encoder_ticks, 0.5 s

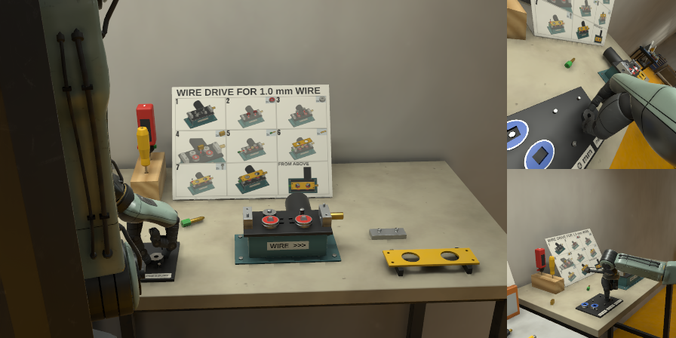R joints -38 -8 107 -36 -90 76, 440 129 27, 0 0 -100, 75 -66 0, 12, tips 19 34 149, 21 78 150, 8 53 79, -14 50 70. Torso joints 789. Base. Camera -461 -428 699, 85 31 -42, 34 -94 -1
1621,1952,3260,1635,1027,2916,12,19,34,149,21,78,150,8,53,79,-14,50,70,789,0,0,2048

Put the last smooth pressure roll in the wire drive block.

1689,1960,3357,1647,979,2801,0,20,44,146,22,68,147,8,53,76,-14,50,68,789,0,0,2048
